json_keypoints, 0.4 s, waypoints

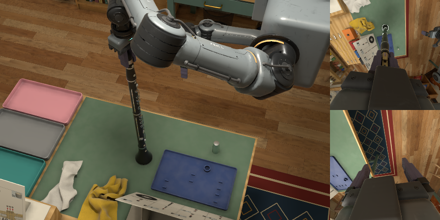R 386 -219 209, 0 0 -100, 0 -100 0, 94. L 473 169 634, 0 0 -100, -39 -92 0, 23. Base. Camera 53 967 1592, 21 -55 -81, -95 -31 -4
{"right": {"points": [385.5, -219.1, 329.0, 385.6, -162.2, 209.0, 385.5, -276.2, 209.1]}, "left": {"points": [472.8, 169.1, 753.8, 464.8, 149.1, 633.8, 481.6, 188.8, 633.8]}, "base": [0.0, 0.0, 0.000]}

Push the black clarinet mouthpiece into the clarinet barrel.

{"right": {"points": [385.4, -219.0, 329.6, 385.5, -162.1, 209.6, 385.5, -276.1, 209.6]}, "left": {"points": [472.9, 169.6, 753.7, 461.5, 141.4, 633.8, 484.9, 196.7, 633.7]}}
